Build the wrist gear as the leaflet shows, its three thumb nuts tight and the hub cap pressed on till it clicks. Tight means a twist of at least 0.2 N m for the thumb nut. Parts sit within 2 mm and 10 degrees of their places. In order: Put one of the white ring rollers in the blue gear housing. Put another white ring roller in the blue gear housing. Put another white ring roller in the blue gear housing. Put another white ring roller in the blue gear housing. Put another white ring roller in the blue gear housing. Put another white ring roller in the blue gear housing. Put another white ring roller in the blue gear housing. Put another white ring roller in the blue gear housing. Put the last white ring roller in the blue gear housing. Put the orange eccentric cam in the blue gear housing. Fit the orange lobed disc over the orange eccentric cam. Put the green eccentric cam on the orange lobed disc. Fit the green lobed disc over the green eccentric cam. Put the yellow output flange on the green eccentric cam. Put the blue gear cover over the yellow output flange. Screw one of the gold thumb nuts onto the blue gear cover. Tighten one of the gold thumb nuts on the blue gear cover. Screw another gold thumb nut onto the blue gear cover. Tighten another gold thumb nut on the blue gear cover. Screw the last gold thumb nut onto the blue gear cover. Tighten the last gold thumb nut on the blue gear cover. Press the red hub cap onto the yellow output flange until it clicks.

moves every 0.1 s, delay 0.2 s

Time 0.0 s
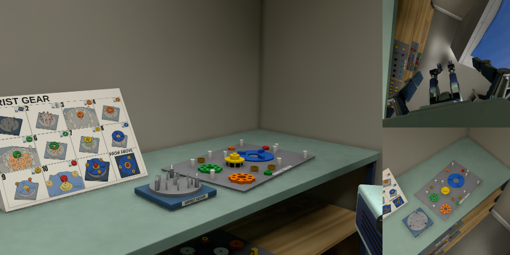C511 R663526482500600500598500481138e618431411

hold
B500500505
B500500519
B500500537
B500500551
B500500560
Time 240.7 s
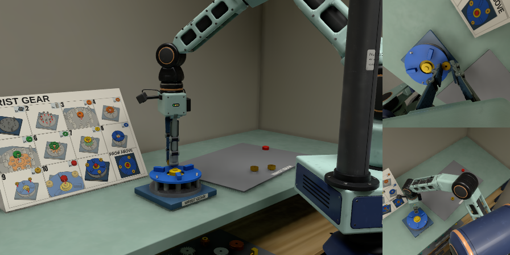C511 R486571516500600499484501599024e554453489

R501504501500528499500
R501504501500520499500
R501504501500511500500
hold
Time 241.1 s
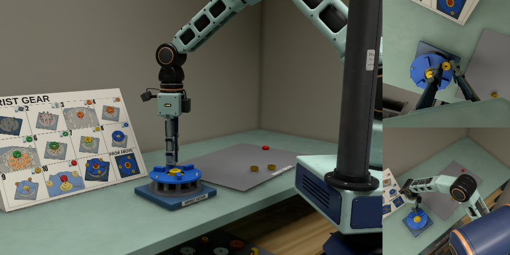C511 R486571516500600499521501598024e552453486

hold
R501504501500508499500
R501504501500517499500
R501504501500526499500
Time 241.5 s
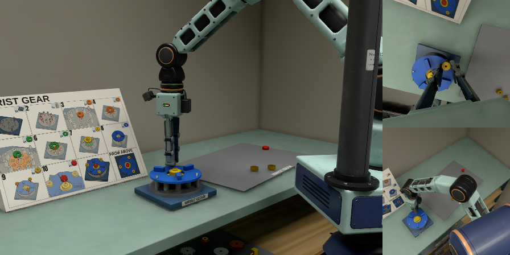C511 R486571516499600499528501596024e552452486

R501504501501533499500
R501504500501536499500
R501504500500537500500
R501504500500536500500
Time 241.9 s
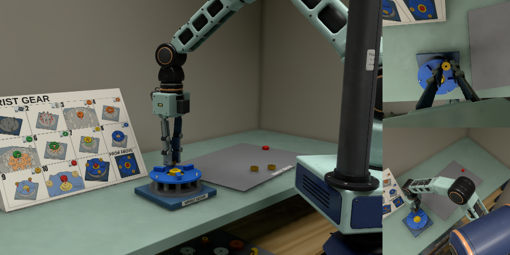C511 R486571516500600500565500576024e550452483

R500504500500537499500
R500504500500537499500
R500504500500536499500
R500504501500537500500
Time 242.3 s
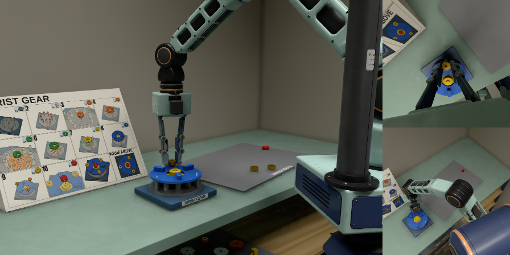C511 R485571516500600499595500530024e548452479

R500504501500537500500
R500504501500537499500
R500504501500537499500
R500504501500537499500
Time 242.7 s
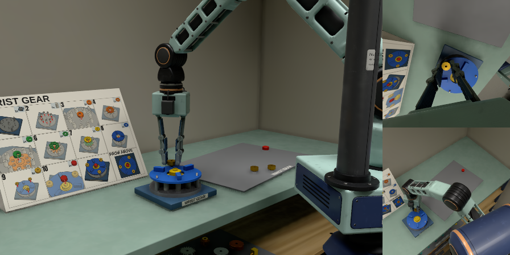C511 R485571516499600499597500476024e545452475

R500504501501537500500
R500504501501536500500
R500504501500537499500
R500503501500537499500
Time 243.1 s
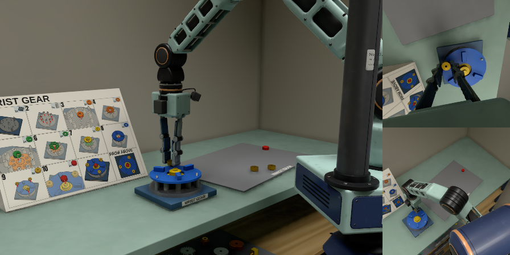C511 R485571516499600500565500424024e542453470

R500503501500537500500
R500503501500537500500
R500502501501536499500
R500502501501528499500
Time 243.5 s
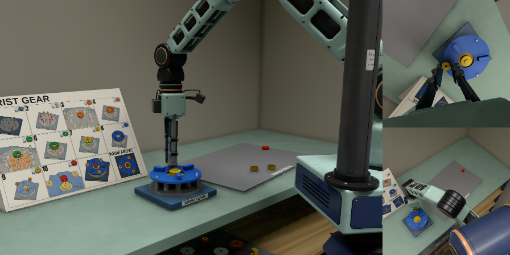C511 R485571516499600499521499402024e540453467

R500502501500521500500
R501502501500512500500
hold
hold
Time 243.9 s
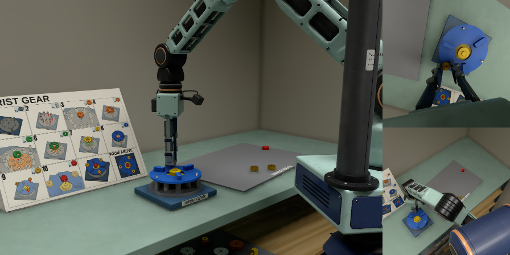C511 R485571516500600500483499401024e538454464

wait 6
R500502501500500500515
R500502501500500500512
hold
hold
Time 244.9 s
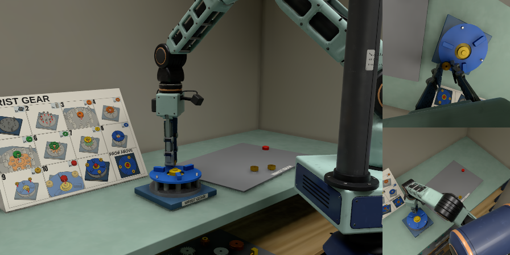C511 R485572517500600500482499402034e537455464

hold
R501499499500493500500
R502499499500485500500
R502499500500474500500
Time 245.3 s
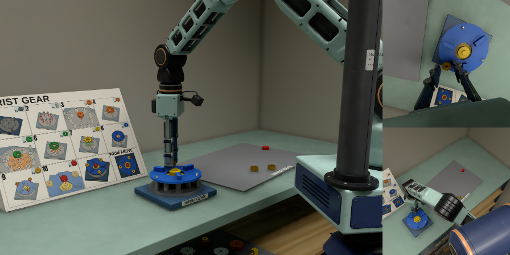C511 R485572516500600500483500401037e537455464

R500500500500464500500
R500500500500456500500
R500500499500450500500
R500500500500449500500
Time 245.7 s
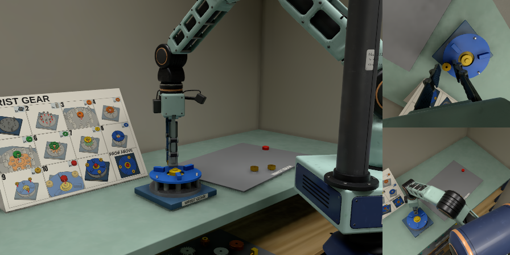C511 R485572516500600500528500404037e540453467

R500500500500450500500
R499500500500449500500
R500500500500448500500
R500500500500449500500
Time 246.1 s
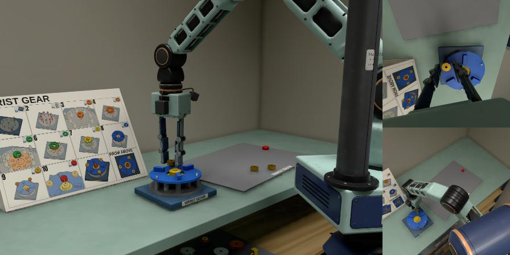C511 R485571516500600500588500452037e543452472

R500500500499449500500
R500500500499449500500
R501500501500449500500
R500500500500448500500
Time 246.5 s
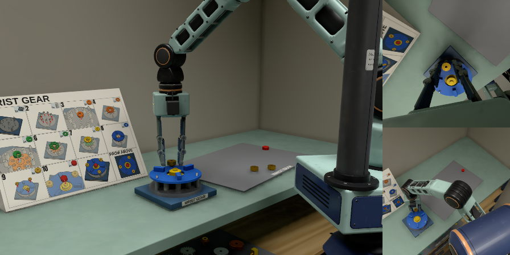C511 R485571516500600500596500527037e547452478

R500500500499449500500
R500501500499450500500
R500501501500449501500
R500501500500449501500
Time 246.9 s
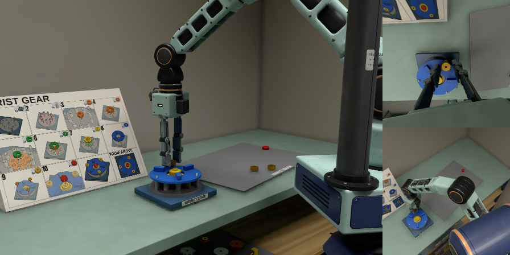C511 R485571516501600500548500587037e550453483

R500500500500449500500
R500500500500449500500
R500500500500448500500
R501500500500448500500
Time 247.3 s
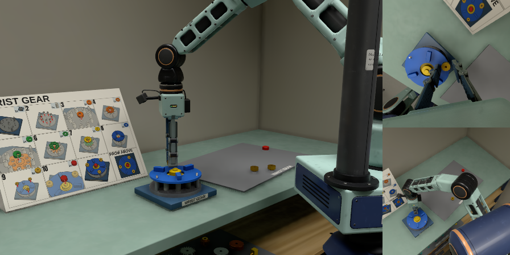C511 R485572516500600500473500596037e554454489

R501500500500450500500
R500500500500449500500
R499500500500449500500
R499500500500448500500
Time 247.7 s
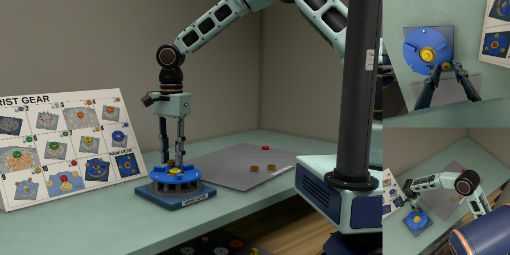C511 R485571516500600500408500540037e558456497

R500500500500448500500
R501500500499450500500
R500500500499451500500
R500500500500459500500
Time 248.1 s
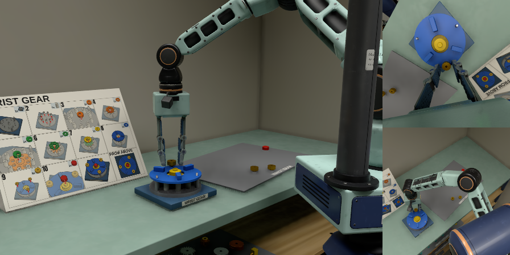C511 R485571516500600500407500462037e562460503

R499500499500470501500
R500500499500483500500
hold
hold
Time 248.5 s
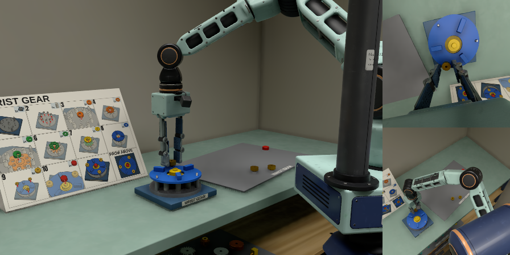C511 R485571516500600500435500424037e563463506

R500500500500501500485
hold
hold
hold
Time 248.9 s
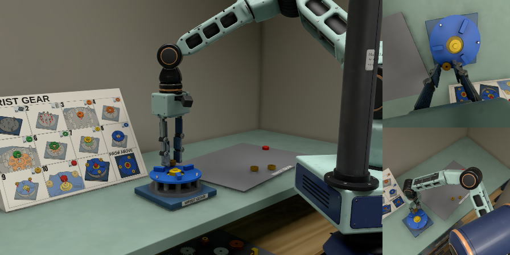C511 R485571516500600500435500424035e563463506

hold
hold
R501500501500507500495
R501500501500516500500
R501499501500525500500
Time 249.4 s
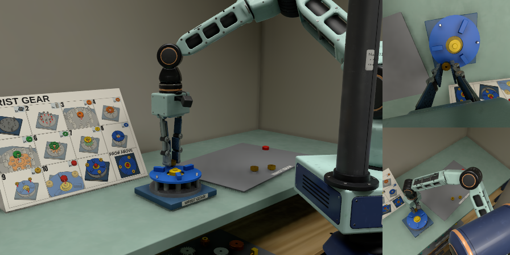C511 R485571516500600500435500424025e563463506

R501499501500532500500
R501500501500535500500
R501500501500536500500
R501500501500535500500
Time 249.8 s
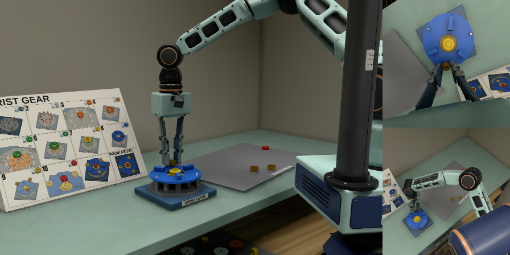C511 R485571516500600500413500451024e562461504

R501500501501535500500
R501500501501535499500
R501500501500535499500
R501500501500535500500
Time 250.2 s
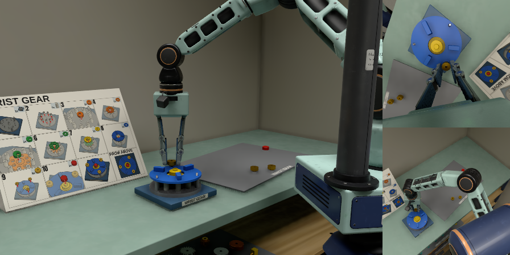C511 R485571516500600500400500503024e560458500

R500500501500535500500
R500500500500535499500
R501500500500535499500
R501500500500534499500
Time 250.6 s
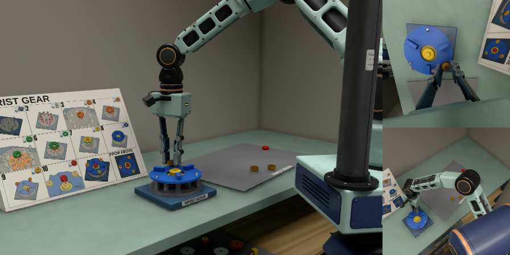C511 R485571516500600499416500554024e558456496

R501500500500535499500
R500500501500536499500
R500500501500535499500
R500500501500534500500
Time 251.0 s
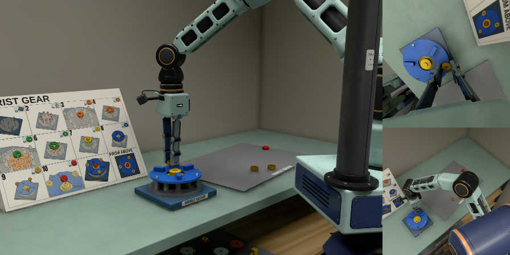C511 R485571516500600500455500589024e555454491

R500499501500535500500
R500499501500535500500
R500500501500535500500
R500500501500535500500
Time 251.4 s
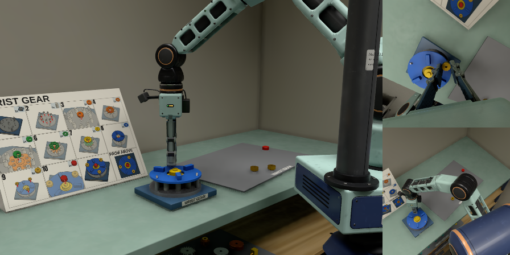C511 R485571516500600499514501599024e552453486

R500500501500535499500
R500500501500535499500
R500500501501534500500
R500500501501527500500
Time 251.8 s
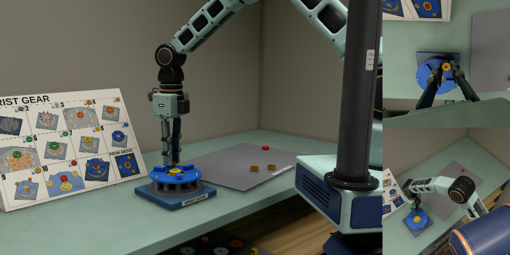C511 R485571516500600499557501582024e550453484

R500500501501519500500
R500500501500511500500
hold
hold
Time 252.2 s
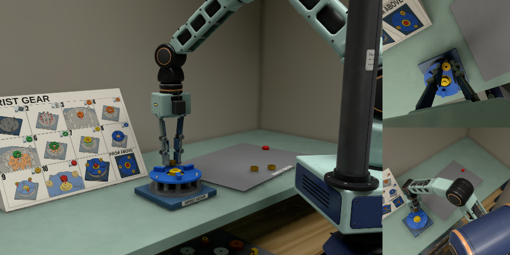C511 R485571516500600499586500552024e548452480

hold
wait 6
R500502501501507500500
R500503501501516500500
R500503501500525500500
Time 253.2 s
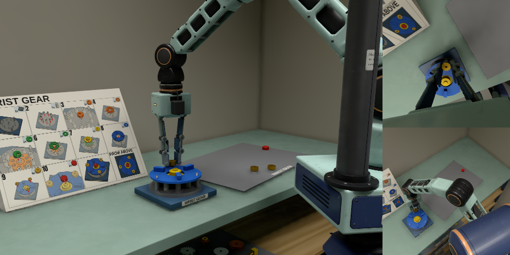C511 R485571516500600499588501548024e548452480

R500503501500532499500
R500503501500535499500
R500503501501536500500
R500503501501536500500
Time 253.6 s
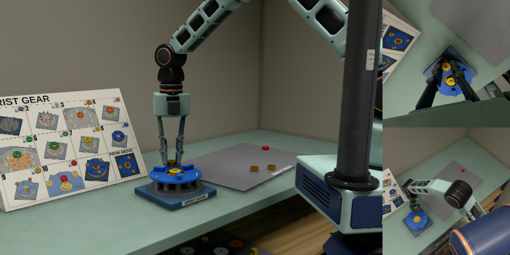C511 R485572516500600499599500514024e546452478

R500503501500536500500
R500503501500536500500
R500503501500537499500
R501503501500536499500
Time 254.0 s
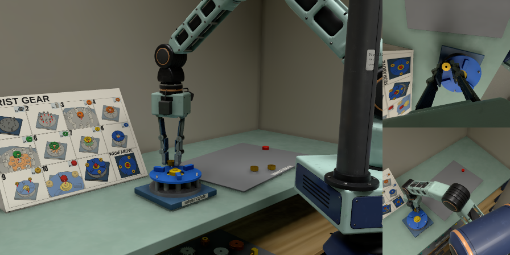C511 R485572516499600499588500453024e543452473

R501503501501536499500
R501503501501536499500
R501503502500536500500
R501503501500535500500
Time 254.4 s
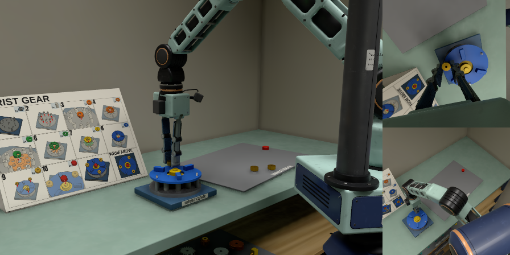C511 R485572516500600499556500417024e541453470

R501503501500536499500
R500503501500536499500
R500503501500536499500
R500503501501537499500
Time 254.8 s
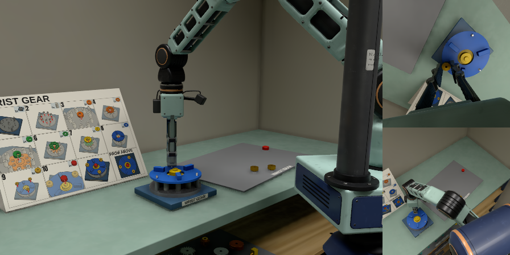C511 R485572516499600499503499400024e539454466

R500503501501535499500
R500502501500528499500
R500502502500520500500e492506490
R500502501501511500500
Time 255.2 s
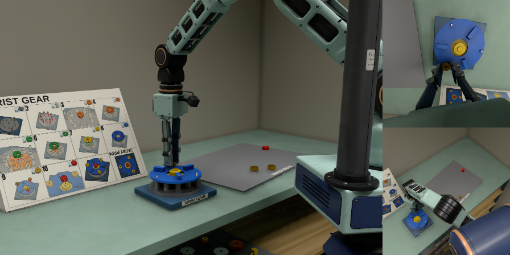C511 R485572516500600500451500413024e536455462

hold
hold
hold
hold
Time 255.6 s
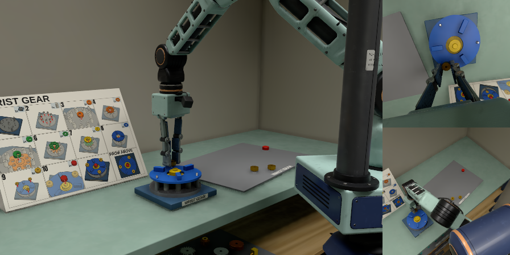C511 R485572516500600500435500424024e534457459

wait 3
R500502501500500500514
R500502501500500500512
hold
R500501500
R500500500500499500500
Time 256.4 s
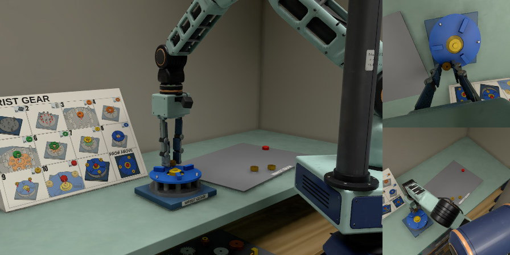C511 R485572517500600500434500424037e534457459

R500499500500493500500
R500498499500484500500
R500499499500473500500
R501500499500463500500
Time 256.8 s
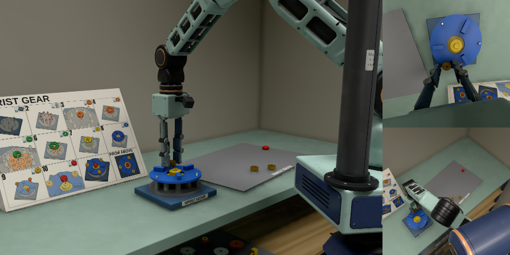C511 R485572517500600500441500419037e534457459

R501500500500455500500
R500500500500450500500
R499500500500447500500
R500500500500448500500
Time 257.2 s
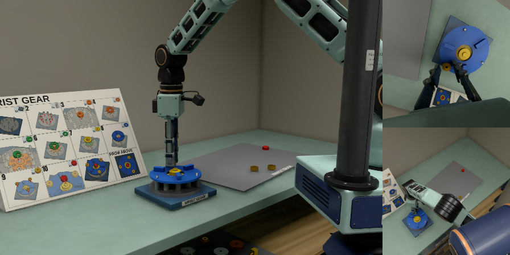C511 R485572516500600500497500400037e537455463

R500500500500448500500
R500499500500447500500
R500500500500447500500
R500501500499449500500
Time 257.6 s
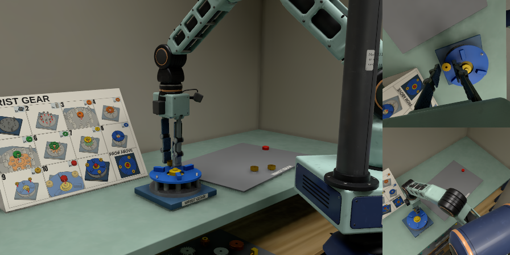C511 R485572516500600500570500428037e541453469

R500500500499449500500
R500500501500448500500
R500499500500447500500
R500500500499448500500
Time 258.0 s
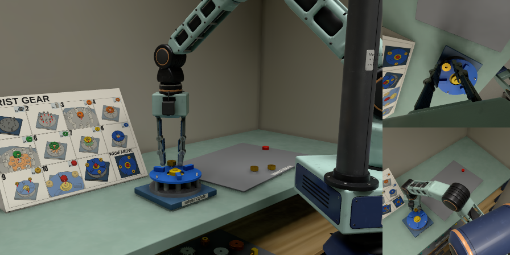C511 R485572517500600500599500511037e546452476

R500500500499448500500
R500501500500448501500
R500500500500447501500
R500500500500447500500
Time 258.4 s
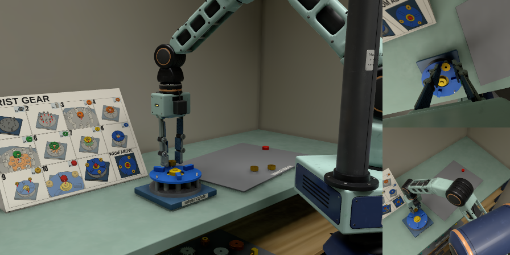C511 R485572517500600500570500571037e548452481

R500500500500448500500
R500500499500448500500
R500500499500448500500
R500501500500448500500
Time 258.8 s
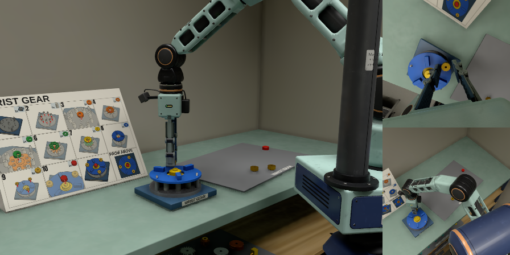C511 R485572516500600500486500599037e553453488

R500501501500448500500
R500500500500448500500
R500500500500448500500
R500500500500448500500
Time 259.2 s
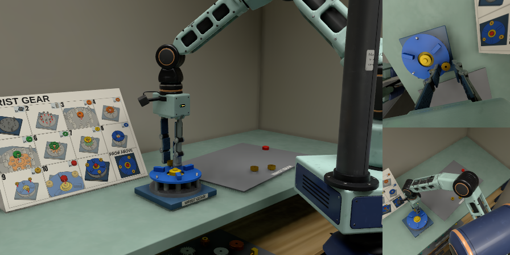C511 R485572516500600500419500559037e557455494

R500501500500447500500
R500501500500447500500
R500500500500447500500
R500500500500449500500
